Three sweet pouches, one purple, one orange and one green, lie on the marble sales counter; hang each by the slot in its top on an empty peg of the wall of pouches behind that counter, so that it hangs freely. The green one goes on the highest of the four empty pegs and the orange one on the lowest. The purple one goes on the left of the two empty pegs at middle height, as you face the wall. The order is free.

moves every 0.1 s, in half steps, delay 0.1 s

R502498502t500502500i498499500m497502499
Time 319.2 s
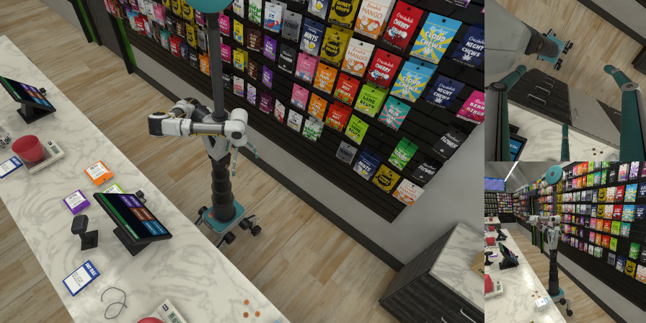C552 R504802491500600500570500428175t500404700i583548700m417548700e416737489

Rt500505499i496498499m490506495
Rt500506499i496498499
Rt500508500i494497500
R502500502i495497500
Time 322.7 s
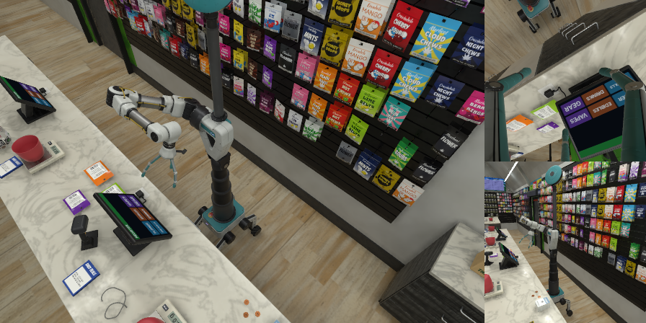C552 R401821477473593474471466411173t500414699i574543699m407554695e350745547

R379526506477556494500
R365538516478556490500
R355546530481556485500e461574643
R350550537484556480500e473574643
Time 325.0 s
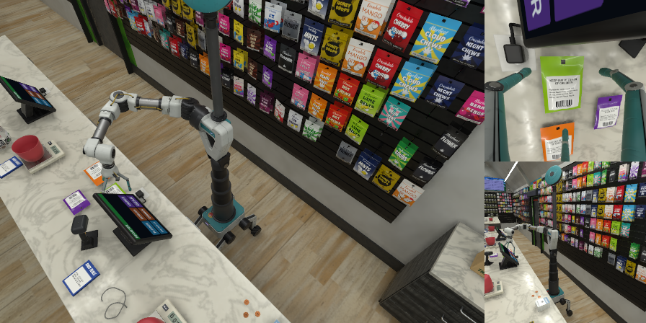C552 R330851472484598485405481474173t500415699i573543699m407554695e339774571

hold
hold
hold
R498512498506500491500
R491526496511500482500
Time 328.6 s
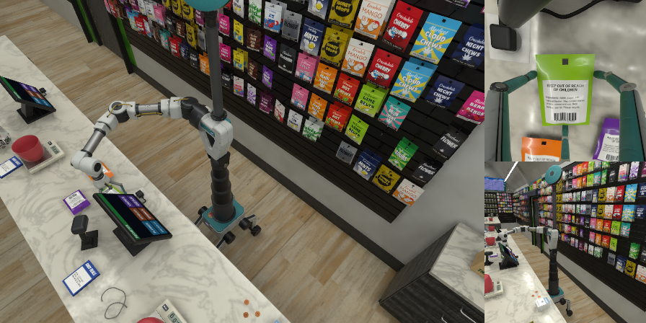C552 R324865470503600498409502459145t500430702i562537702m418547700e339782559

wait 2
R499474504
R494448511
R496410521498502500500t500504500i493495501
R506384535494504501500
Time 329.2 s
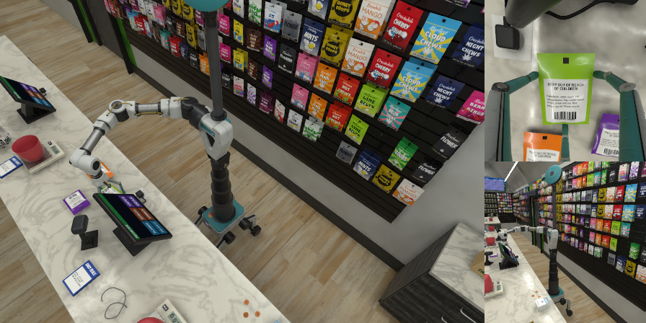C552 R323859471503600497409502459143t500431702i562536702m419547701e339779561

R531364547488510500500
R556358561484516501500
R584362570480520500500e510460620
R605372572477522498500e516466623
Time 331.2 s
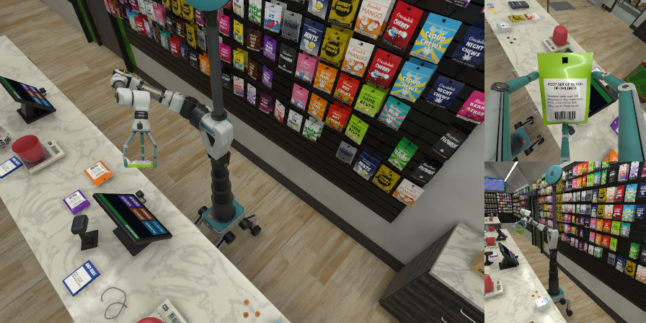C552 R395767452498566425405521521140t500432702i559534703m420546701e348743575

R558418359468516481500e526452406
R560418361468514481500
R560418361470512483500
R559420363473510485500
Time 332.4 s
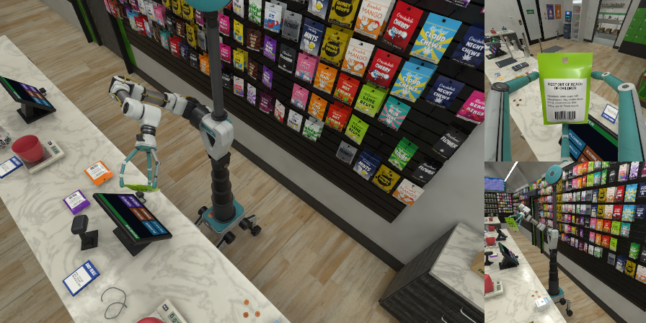C552 R411740407497543410414545524140t500432702i559534703m420546701e362728542

hold
hold
R508500499
hold
hold
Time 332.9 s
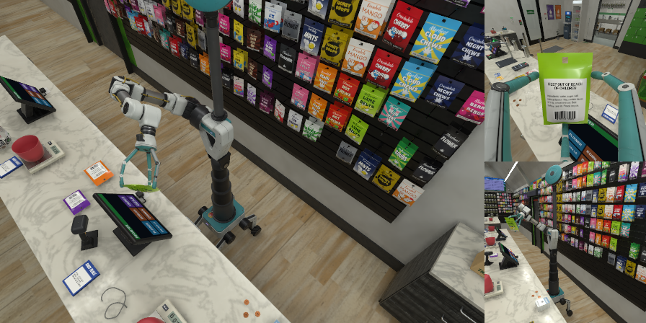C552 R412740407497543410414545524140t500432702i559534703m420546701e362728541

hold
hold
hold
B500501503
B501504509
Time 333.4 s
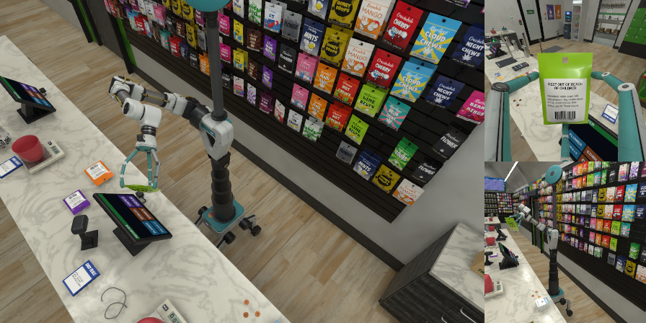C552 R412740407497543410414545524140t500432702i559534703m420546701e362728541

B502508517
B503511524
B504514530
B505516536
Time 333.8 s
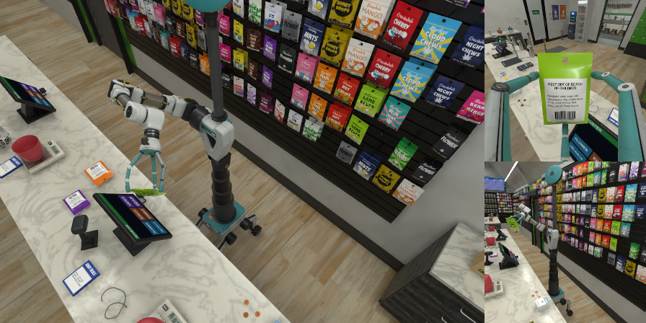C552 R423740400503543410413545518140t500432702i559534703m420546701e365728529

B505519543
B506522550
B506525555
B507527560
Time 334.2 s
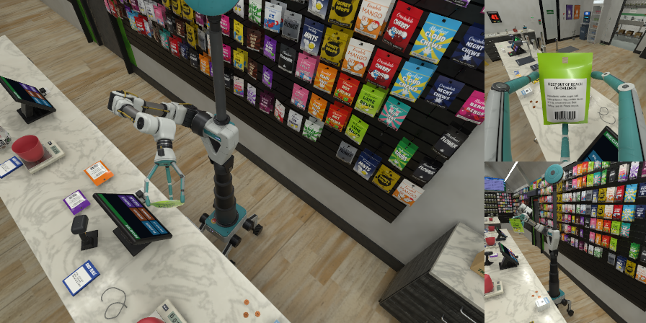C552 R447740386515543411411545506140t500432702i559534703m420546701e372728507

B507529566
R506498501 B508532571
B508534574
B508535578
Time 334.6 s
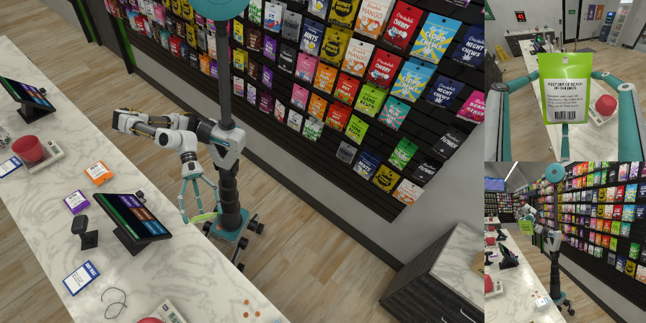C552 R484740373533543416411545489140t500432702i559534703m420546701e387728476

B508537582
B509538584
B509539586
B509539588
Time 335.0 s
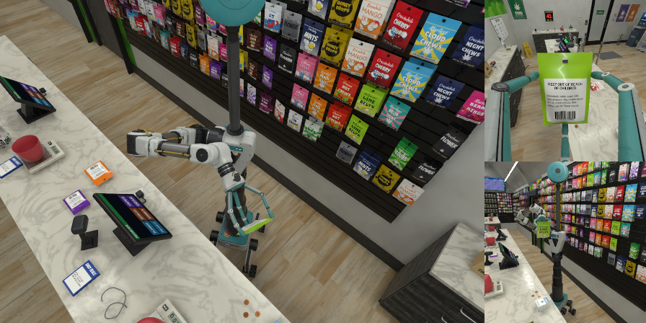C552 R532740367552543426417545468140t500432702i559534703m420546701e413728445

B509540589
B509541590
B508541590
B508540589
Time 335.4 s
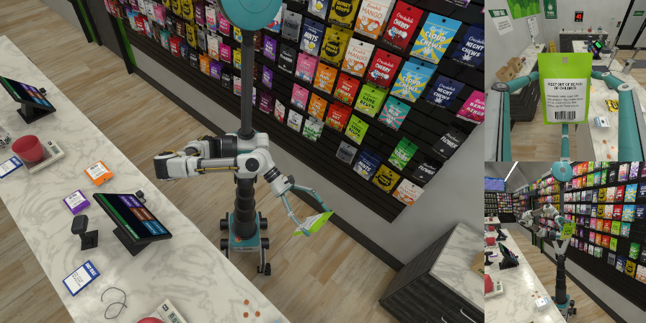C552 R584740374569543441428545448140t500432702i559534703m420546701e448728418

B509539588
B509539586
B509538584
B508537581
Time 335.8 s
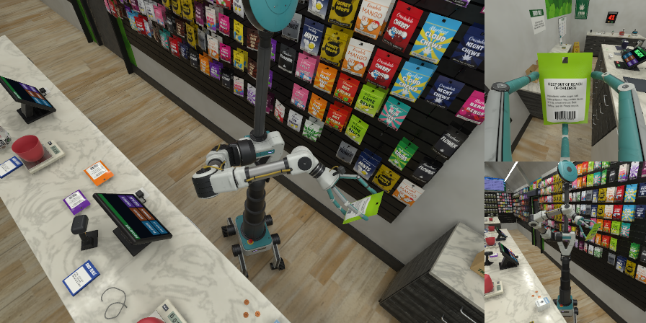C552 R630740392581543460443545431140t500432702i559534703m420546701e487728402

B508535577
B507533573
B507531570
B507529565
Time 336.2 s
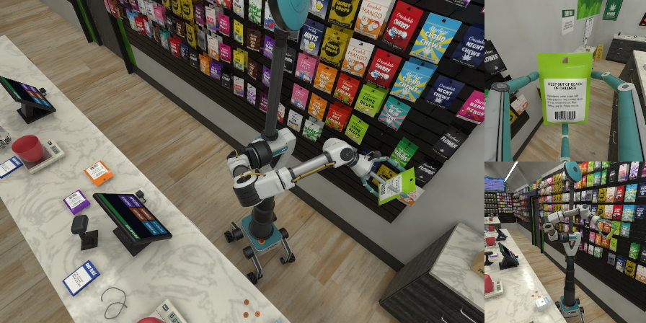C552 R665740418588543478459545421140t500432702i559534703m420546701e524728397

B507527560
B506524554
B506522549
B505519542
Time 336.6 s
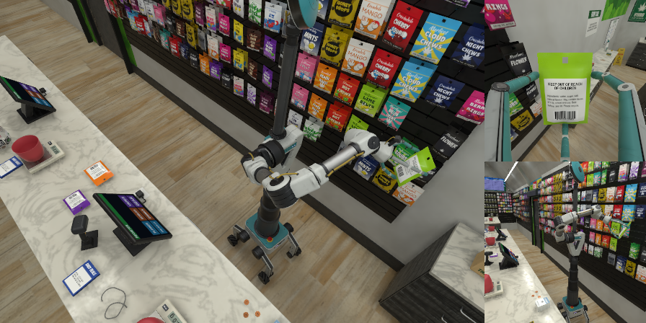C552 R688740441590543493472545415140t500432702i559534703m420546701e551728397

B504516536
B503513529
B503510523
B502507515
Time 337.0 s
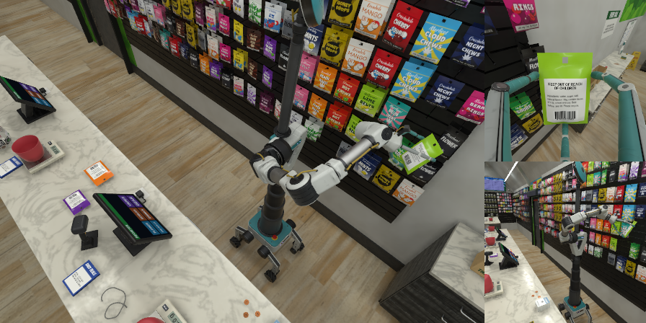C552 R698740455590543501479545413140t500432702i559534703m420546701e566728399

B501503508
hold
hold
hold
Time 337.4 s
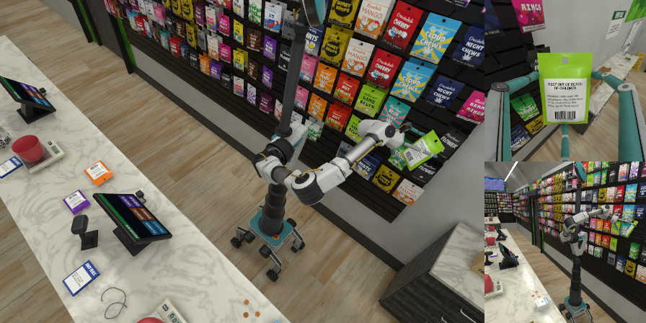C552 R700740458590543502481545413140t500432702i559534703m420546701e568728400

hold
hold
hold
hold
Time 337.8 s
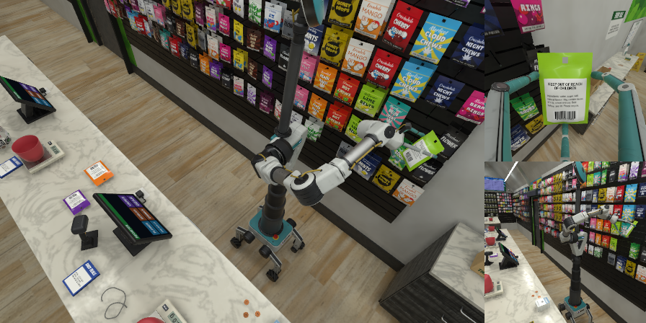C552 R700740457590543502481545413140t500432702i559534703m420546701e568728400

hold
hold
R505502528501486504500
R513508550499472506500
R519514570501456508500
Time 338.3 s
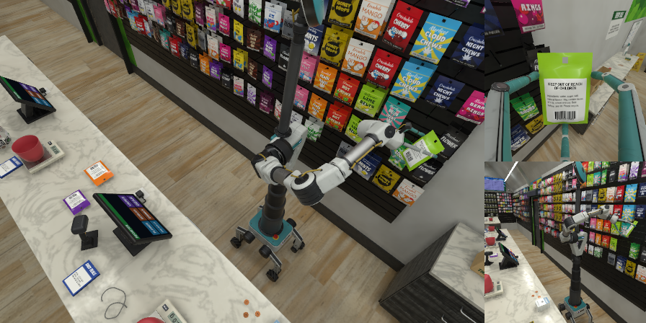C552 R700741460590544505484545412140t500432702i559534703m420546701e571730400

R524516575501446506500
R521516573504442501500
R521516569505440495500
R523518569508440488500
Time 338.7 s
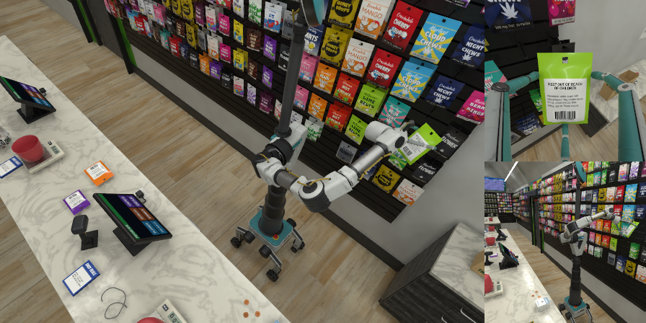C552 R703744473583547532509545411139t500432702i559534703m420546701e581743397

R525520571509442484500
R533522571511446480500
R539524568513452479500
R540526562509466484500
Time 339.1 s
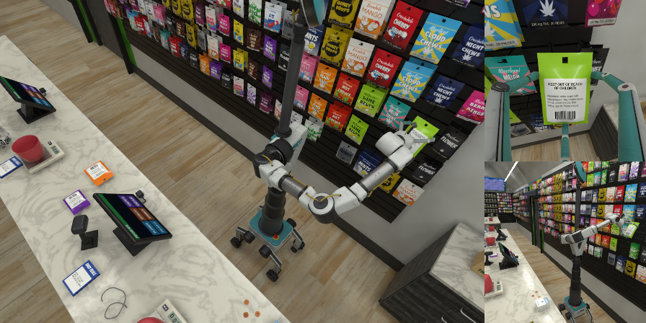C552 R707747486571538560541547422139t500432702i559534703m420546701e594763397

R536524552506480489500
R523514536
hold
hold
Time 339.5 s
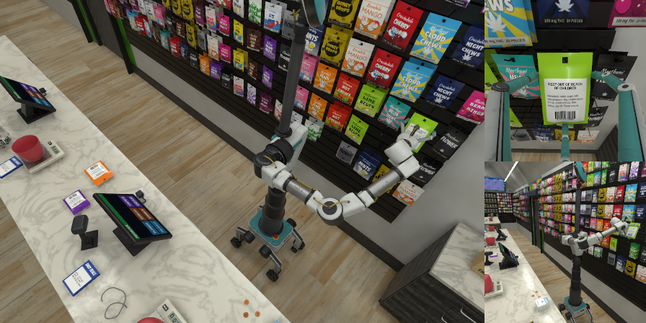C552 R712750494565531569553547429139t500432702i559534703m420546701e601771401

hold
hold
hold
hold
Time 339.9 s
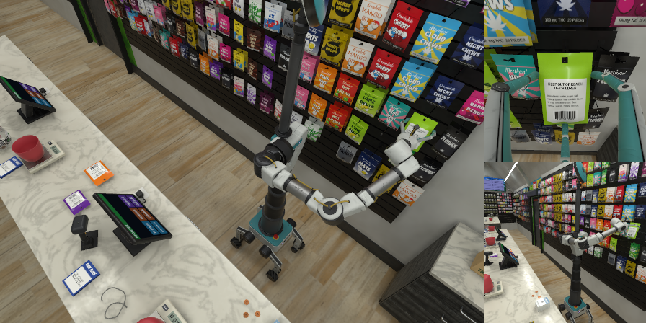C552 R712750494565531569553547429139t500432702i559534703m420546701e601771401

hold
hold
R499498504
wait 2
R507504515
R517510525
R526514534
R531516535502500500500
R531518537505500495500
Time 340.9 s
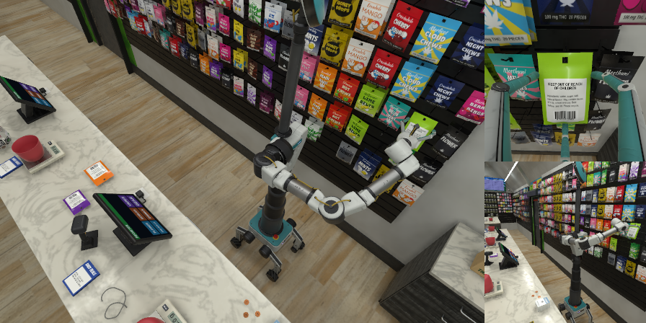C552 R715752498565531569553547429139t500432702i559534703m420546701e604772404

R531522539512500490500
R534524543519502482500
R536522542524502477500
R526514532519502480500
